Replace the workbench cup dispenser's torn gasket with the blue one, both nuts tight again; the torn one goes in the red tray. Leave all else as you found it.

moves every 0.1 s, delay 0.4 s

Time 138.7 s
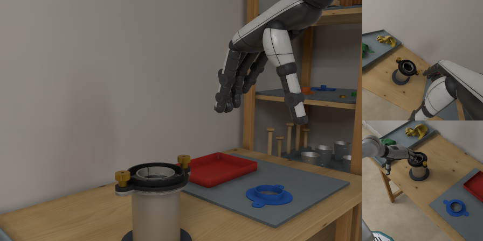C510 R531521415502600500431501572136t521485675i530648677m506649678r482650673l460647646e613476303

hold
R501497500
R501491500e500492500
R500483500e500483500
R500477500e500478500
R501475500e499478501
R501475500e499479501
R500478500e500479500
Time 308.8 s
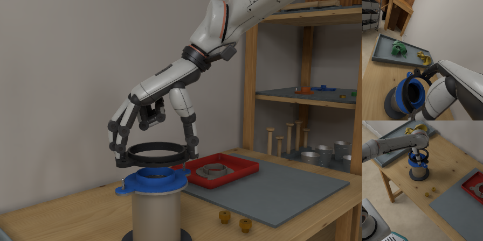C510 R482547433500600503402501481127t521494677i534642678m509642678r485561580l469560572e587451369

hold
hold
hold
R502499500
hold
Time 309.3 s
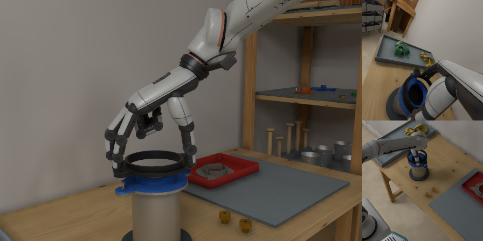C510 R481550431499600503402500479127t521494677i534642678m509642678r485561580l469560572e586451369

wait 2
R503500499500500499500
R504501499
R503502499
R501503500t501546500i499474503r500501499
R500503501
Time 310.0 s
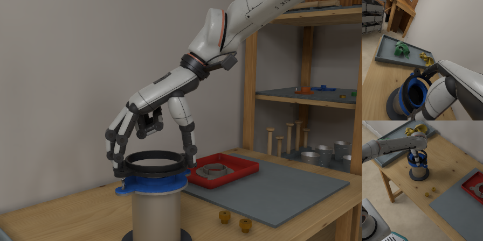C510 R481550431499600503402500479127t521494677i534642678m509642678r485561580l469560572e586451369

R500502501
R501501499500501500500
R501501498
R502501498
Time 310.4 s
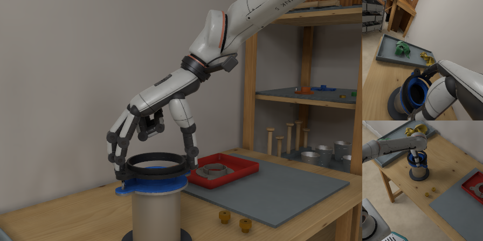C510 R482551431500600503402501479127t521494677i534642678m509642678r486561580l469560572e586451369

R503500499
R503500500
R502501501
R502502501
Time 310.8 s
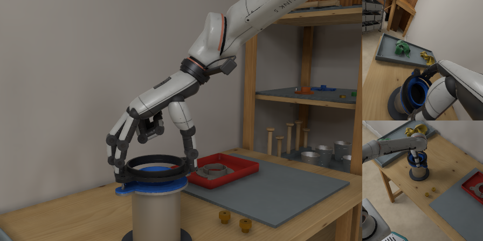C510 R482553431500600503402501480127t521494677i534642678m509642678r486561579l469560572e586452369

R501502500
hold
hold
hold
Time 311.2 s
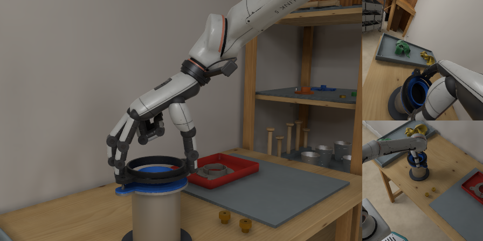C510 R482553431500600502402501480127t521494677i534642678m509642678r486561579l469560572e586452369

R502502500
R502505500
R502506500
R502505500
R502504500
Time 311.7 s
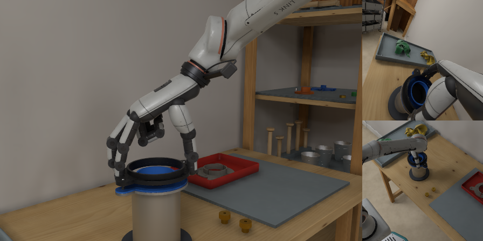C510 R482554431500600502402501480127t521494677i534642678m509642678r486561579l469560572e585452370

R502504500
R502504500
hold
R502502499t502543499i499474502m499477499
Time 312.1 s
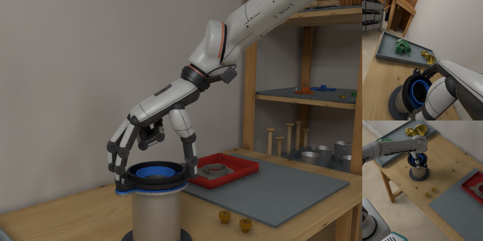C510 R482556431500600502402501480127t521494677i534642678m509642678r486561579l469560572e585452370

R502501499t502533501i499481502m499482500
R502500499t501511501i500493501m500494500
Rt499497500i500502500m501503500r500500501l500500501
Rt499497500i500502500m501503500
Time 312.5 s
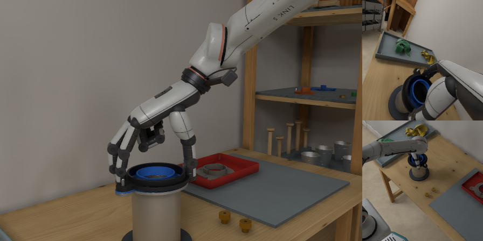C510 R482557431500600502402500480122t521497677i534640678m509640678r486561579l469560572e584452371

R501499499t499497500i500502500m501503500
Rt500498501i501501501m501502501r500499501l501499501
Rt500494499i500504500m501505500r500497506l502498505
Rt501495499r500498507l502497508
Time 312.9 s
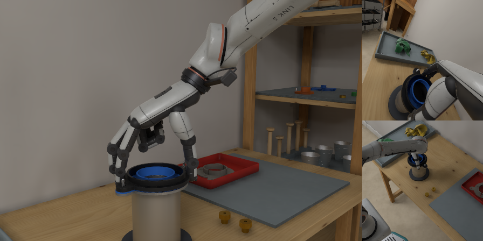C510 R482557431500600503402500480126t522494677i534642678m508642678r486561580l469560573e585452371

Rt500496499m500503500r500499508l502497508
Rr500500503l501498504
R501497500r500500503l500500502
R501487500r500500503l500500502
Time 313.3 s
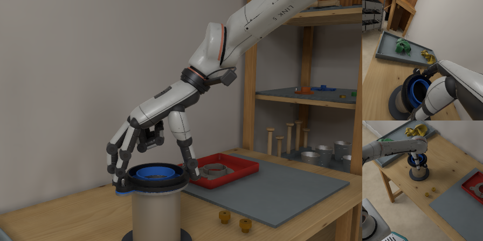C510 R482557431500600503402501480136t521487676i534648677m509647678r486559584l469558577e584452371

R503475500t500506502i500497501m500497500r500499504
R509467505500498500500i500495501m500495500
R517466512500496500500t500508501i500493501m500493500
R530478521499494500500t500510500i500490500m500489500
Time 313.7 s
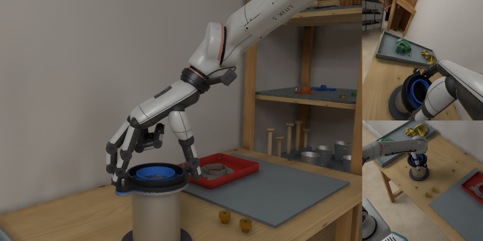C510 R482557431500600502402501479136t521485675i534648677m509649678r486558590l470556583e584452371

R541492527499491500500t500502500i500499500m500498500
R544500531499490500500t500516502i500493501m500492500r500500497l501500498
R545501532499491500500t500502500i500497500m500496500r500500501l501500500
R544501532499491499500t500506499i500492499m500491500l500500501
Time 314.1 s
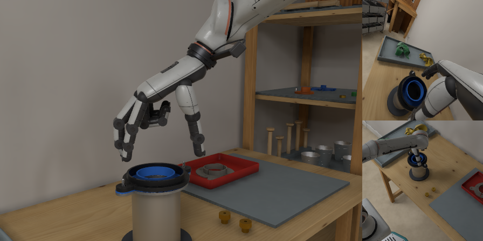C510 R487543434500600503403500476127t521493677i533641679m509643678r486557593l470556584e588451368

R545502533499490499500t500503498i500493499m500489500
R540514528499491499500t500507499i500491499m500488500
R534528523499491499500t500510500i500489500m500488500
R522541514499493498500t500511500i500488500m500488500
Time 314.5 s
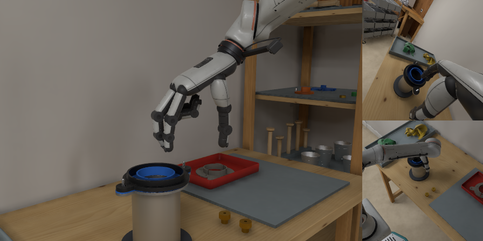C510 R505543447497600502407498462110t521503678i533633679m509634678r486557593l470555584e590452373

R512549508499494499500t500511500i500488500m500488500
R504552502500495499500t500510500i500488500m500488500
R500550499500497499500t500510500i500488500m500488500
R497543496500498500500t500509500i500488500m500488500
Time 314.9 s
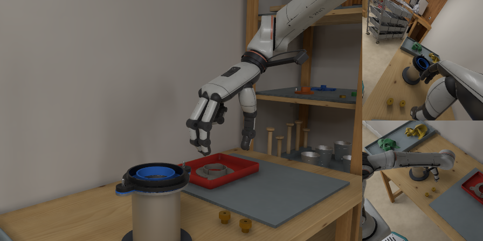C510 R521550457496600501413497450086t521512677i533620678m509619678r486557594l470556585e590455384

R496535496t500509500i500495500m500494500
R497526497501499500500t500509500i500495500m500496500
R498518497501499500500t501508498i500495499m500494498r500500498l501500498
R499509498t502519495i499487497m499489496r500500496l501500496
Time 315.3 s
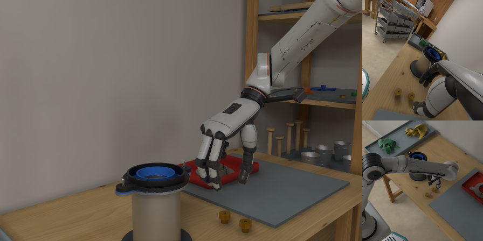C510 R522572458498600499416497445056t521526677i533604678m509602678r486557594l470556585e587461394

Rt500499500i500501500m500501500r499500500l501500500
Rt500506499i500498500m500499500r499500499l500500499
Rt499492503i501505502m500506503r500500502l500500502
Rm500504501
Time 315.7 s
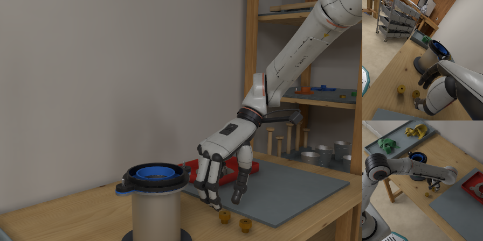C510 R520583457498600499417498444036t522537676i533596677m509594677r486557593l470556584e584464399

hold
R500499499i500501500
hold
R500499499
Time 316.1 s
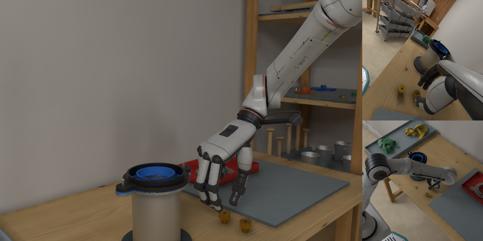C510 R520583457497600500417498444034t522540676i534595678m509594678r486557593l470555584e584464399

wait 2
R500506499
R500512499
R500515499
R501513499
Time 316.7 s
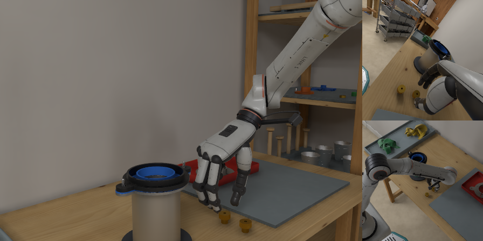C510 R520583457497600500417498444039t521536677i534597678m509597678r486557594l470555584e584464399

R501510498
R501506499
hold
R501501499
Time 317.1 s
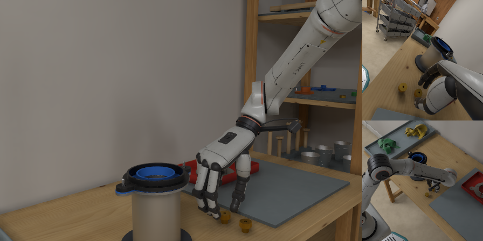C510 R520588457498600499417498444039t521536677i534597678m509597678r486557594l470555584e583466401

Rt500504500i500497500m500498500
Rt500507500i500495500m500495500
Ri500495500
Rt500505500i500494500m500495500
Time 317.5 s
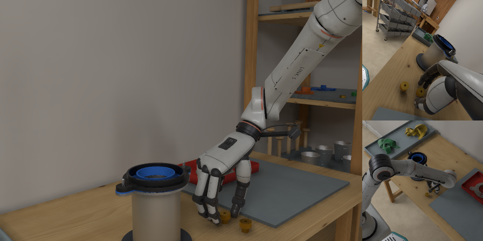C510 R520591456497600500417498444039t521536677i534597678m509597678r486557594l470555584e582467403

Rt500505500i500494500m500495500
Rt500505500i500494500m500495500
Rt500501500i500494500m500495500
Rt500500499i500499499m500495500
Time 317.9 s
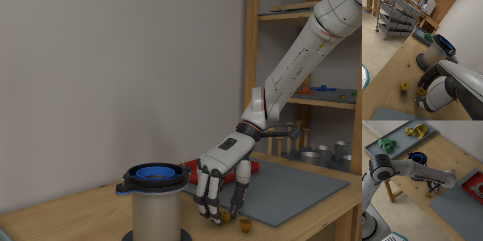C510 R520591456497600500417498444028t522542677i534591678m509592678r486557594l470555584e582467403

Rt500504499i499497499m501500500
Rt501510498i499496499m500500499r500500499l500500499
Rt501514497i499494499m500498499r500500496l501500496
R501499499t501512497m499496498
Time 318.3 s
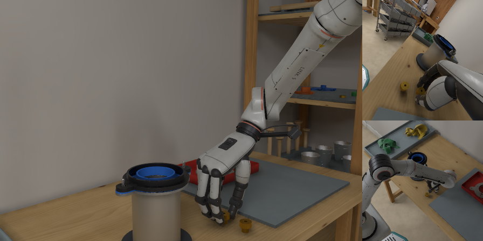C510 R520591456497600500417498444021t521544678i534586679m509586678r486557594l470555584e582467403

R501498499t501510497i499493498r500500496l501501496
R501495499r500500496l501501496
R501492500r500500496
R501488500r500501496l500501497
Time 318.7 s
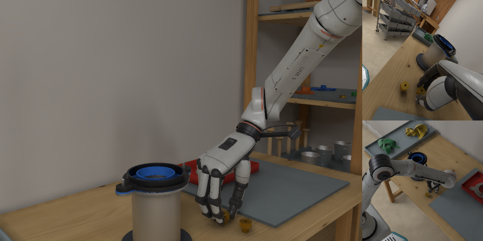C510 R520591456497600500417498444019t521546677i534586679m509587678r486557591l470556582e582467403

R501486500r499501496l500501497
R501485499
R500488498t502512497i498492498m500496499r499501497l500501497
R500492499t502513496i498492497m500495498
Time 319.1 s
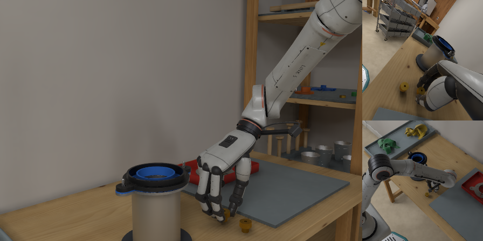C510 R520589456497600500417498444019t521546677i534586679m508586677r486557586l470557577e583466402

Rt502514496i498491497r500502498l500501498
Rr500502498l500501499
hold
R501497499r500502499
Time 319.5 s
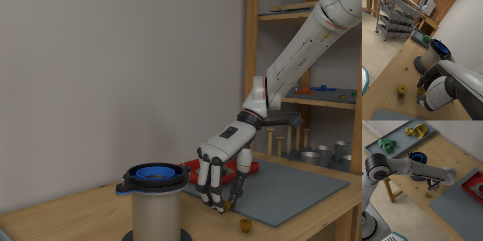C510 R520584456497600500417498444019t521546677i534586679m508586678r486558582l469558574e584464399

R503487500500497500500
R504474501500495500500
R503461502500492500500
R501451500500490500500
R495447496499487500500
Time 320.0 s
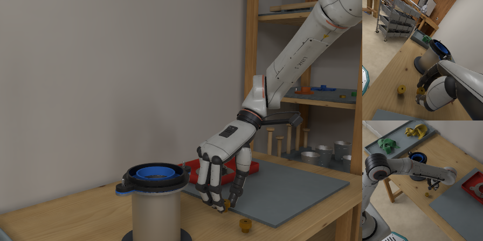C510 R520583456497600500417498444018t521546677i534586678m508586677r486560580l469559572e584464399

R488448490499486500500
R480454484499485499500
R473462477499485499500
R467472473499485499500
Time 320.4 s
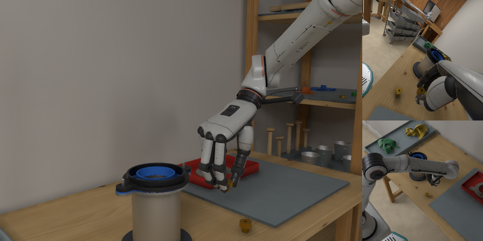C510 R521568456497600500424498435018t521546677i534586678m508586677r486561579l469559572e585461396

R462479469499486499500
R459489468499488499500
R456494467499489500500
R456498467499490501500
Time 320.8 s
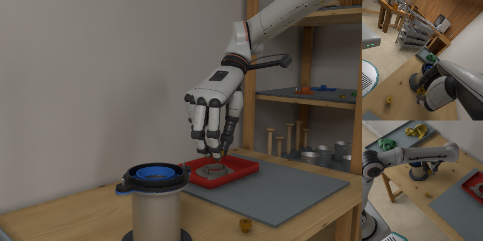C510 R514549449497600499440498420018t521546677i534586678m508586677r486561579l469559572e582460392

R457500467499490501500
R460501467500490501500
R462502468500491501500
R468503471499492502500
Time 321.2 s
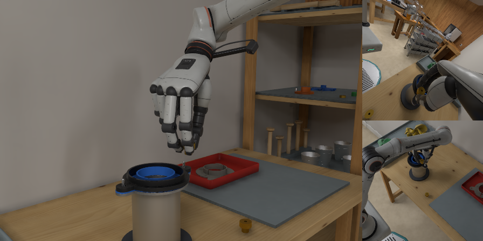C510 R496543435499600499456498410018t521546677i534586678m508586677r486561579l469559572e573462390

R474505476499494502500
R481506484500496501500
R488506491500497501500
R495504496
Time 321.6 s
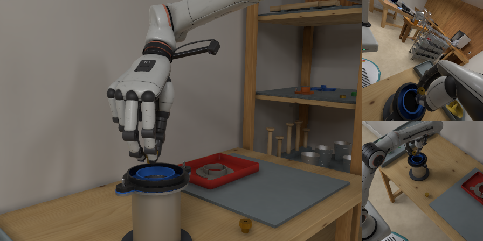C510 R478544421499600498470498405018t521546677i534586678m508586677r486561579l469559572e563466389

hold
hold
hold
hold
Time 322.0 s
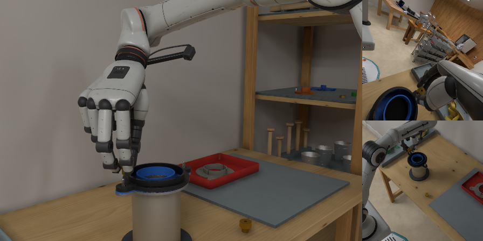C510 R469547413499600498478498403018t521546677i534586678m508586677r486561579l469559572e557470388

hold
hold
R502498500
hold
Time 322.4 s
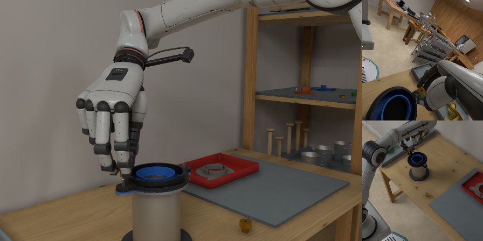C510 R469547413498600498478497403018t521546677i534586678m508586677r486561579l469559572e557470388

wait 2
R501500501
R500502501
R500503500
R501502500
R501501501
hold
R500499499
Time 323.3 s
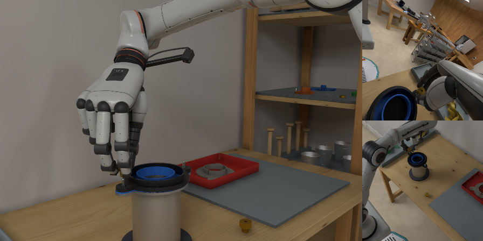C510 R469548413498600498478497403018t521546677i534586678m508586677r486561579l469559572e557470389

R501499497
R502499497
R504499499
R504498501
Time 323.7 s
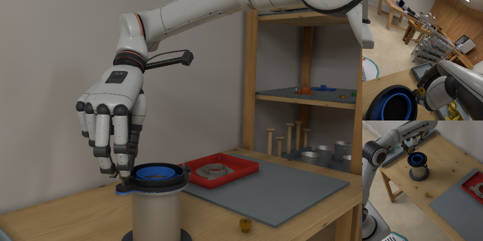C510 R468549413498600498478497403018t521546677i534586678m508586677r486561579l469559572e556470389

R503498503
R501499503
R500500502
R500501500
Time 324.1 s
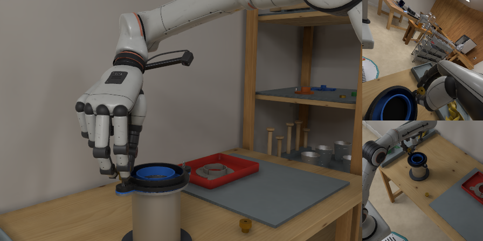C510 R469549413498600498478497403018t521546677i534586678m508586677r486561579l469559572e556470388

R501502498
R501503498
R501505499
R501505499
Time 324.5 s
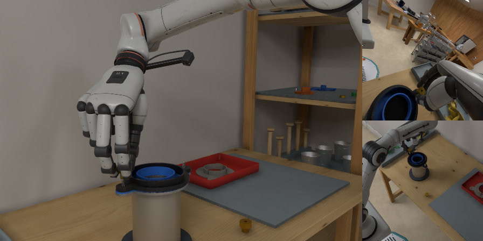C510 R469549414498600498478497403018t521546677i534586678m508586677r486561579l469559572e556470389

hold
hold
R501501499
R501497499
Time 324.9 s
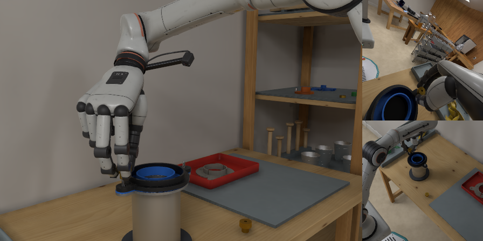C510 R468549413498600498478497403018t521546677i534585678m508585677r486561579l469559572e556470389

R501495499
R502493499
R502493499
R501494499
hold
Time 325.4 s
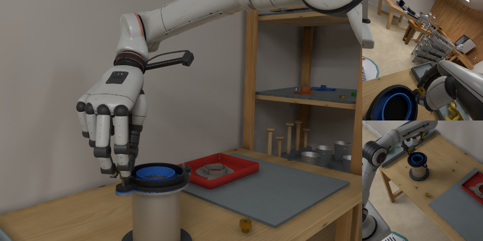C510 R468549413498600498478497403018t521546677i534585678m508586677r486561579l469559572e556470389

hold
hold
R503501500
R504503500
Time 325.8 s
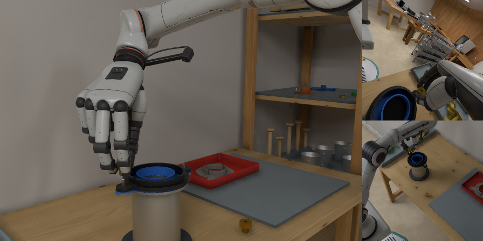C510 R468547413498600498478497403018t521546677i534586678m508586677r486561579l469559572e556470389

R503503500
R502502500
R500501501
R499501502
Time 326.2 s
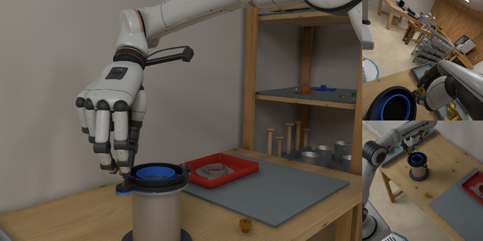C510 R469547413498600498478497403018t521546677i534586678m508586677r486561579l469559572e557470389

R499500500
R501500498
R502499496
R503499496
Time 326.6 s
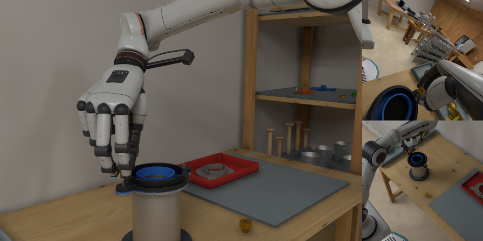C510 R469548413498600498478497403018t521546677i534586678m508586677r486561579l469559572e557470389

R503499498
R504498499
R505499500
R504499501
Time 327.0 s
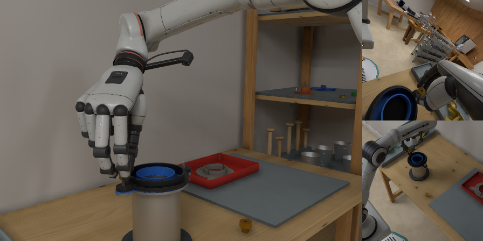C510 R468549413498600498478497403018t521546677i534586678m508586677r486561579l469559572e556470389

R503499503
R502499503
R501499503
R499500502
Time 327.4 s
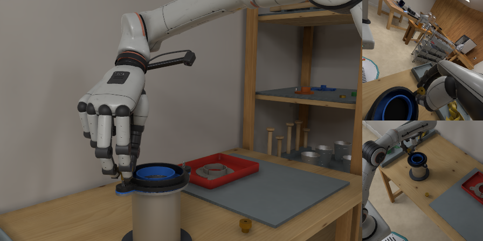C510 R469549412498600498478497403018t521546677i534586678m508586677r486561579l469559572e557469388

R498500501
R498500499
R500501498
R502502497
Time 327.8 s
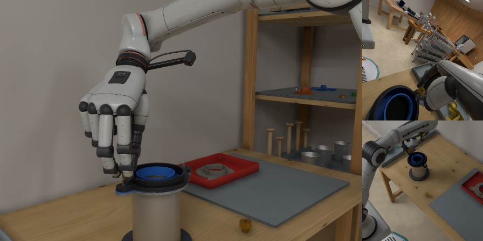C510 R470549414498600498478497403018t521546677i534586678m508586677r486561579l469559572e557470389

R503504498
R503505499
R502505499
hold
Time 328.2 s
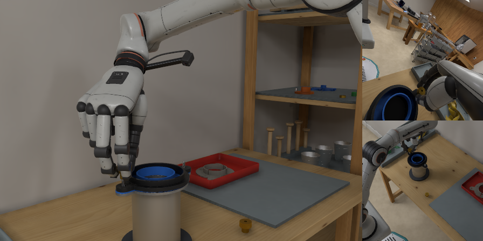C510 R469549413498600498478497403018t521546677i534585678m508586677r486561579l469559572e556470389

hold
R502501499
R502498499
R502495499
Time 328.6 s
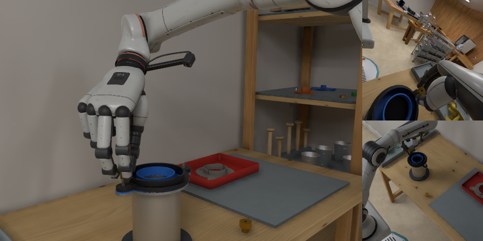C510 R469549413498600498478497403018t521546677i534585678m508585677r486561579l469559572e557470389

R502492499
R502492500
R501495501
hold
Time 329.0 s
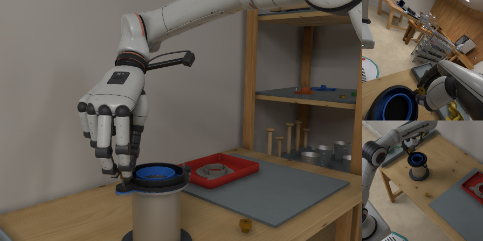C510 R469549413498600498478497403018t521546677i534585678m508586677r486561579l469559572e557470389

R501498500
hold
Rt501513497
hold
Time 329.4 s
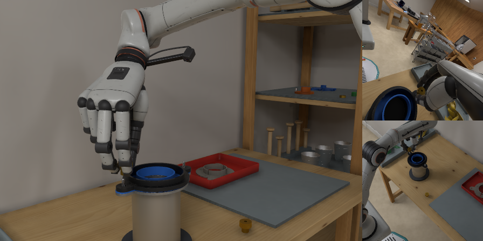C510 R469547413498600498478497403018t521546677i534585678m508586677r486561579l469559572e557470388

R501501499
R501502498
R501503498
R501502500
R501501501
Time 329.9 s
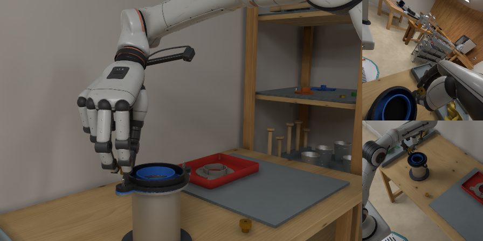C510 R469547413498600498478497403018t521546677i534585678m508586677r486561579l469559572e557470388

R500500501
hold
R501499498
R502499497
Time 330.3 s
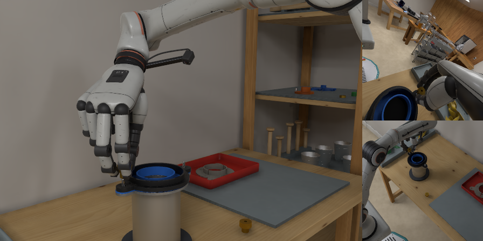C510 R469548413498600498478497403018t521546677i534585678m508586677r486561579l469559572e557470388

R503499498
R504499500
R504499502
R501500502
